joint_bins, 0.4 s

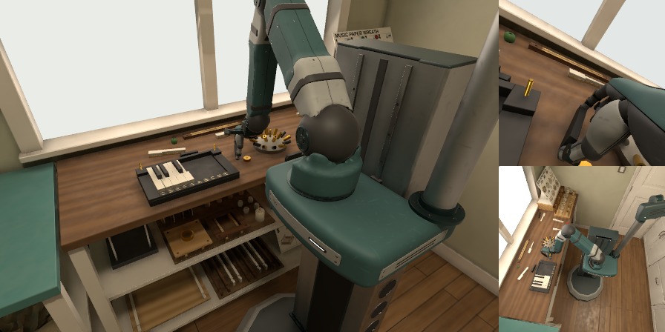R joints 101 45 124 -35 16, -18 -519 25, 13 -22 -97, -40 -90 15, 45, tips 15 5 125, 15 87 125, 6 43 72. Torso joints 648. Base. Camera 438 353 574, -43 -73 -54, -86 51 0

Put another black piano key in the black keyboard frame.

128 117 132 135 128 80 128 130 128 128 127 128 128 128 125 128 128 128 128
